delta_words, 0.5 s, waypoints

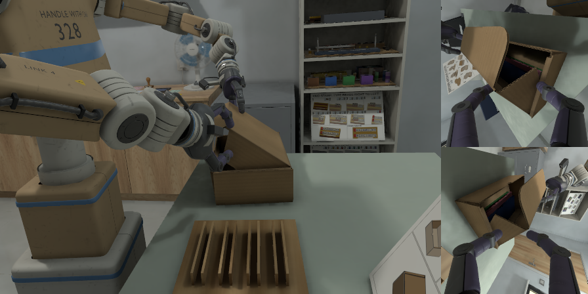R -1 219 665, 42 41 81, 11 -91 41, 42, tips 0 -29 144, 0 29 145. L 31 244 899, 12 65 -75, -11 76 65, 74, tips 0 47 146, 0 -43 146. Base. Camera 1169, -2 33 94, 100 7 0

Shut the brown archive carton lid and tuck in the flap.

R left 75 up 26 away 24 tipnear 4 ccw 16 tipright 10 open 7t500497501i500504501 L down 10 away 3 tipnear 10 tipright 1 close 17t500491500i500510499 B500500500
